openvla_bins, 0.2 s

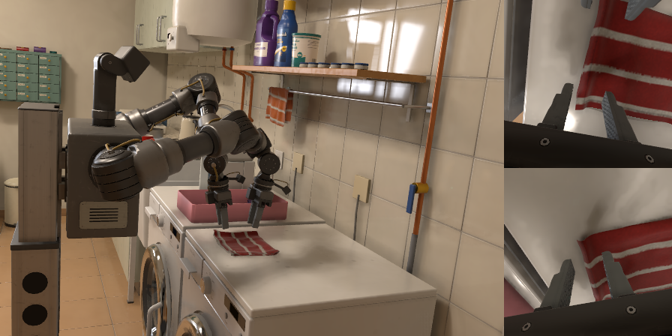R 4 183 1661, -25 96 12, 34 20 -92, 37. L -95 181 1623, 9 97 24, 35 19 -92, 38. Base. Camera 1375, 8 -98 -18

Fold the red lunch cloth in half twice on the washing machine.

130 131 123 124 128 127 85 128 130 123 120 127 128 89 128 128 128
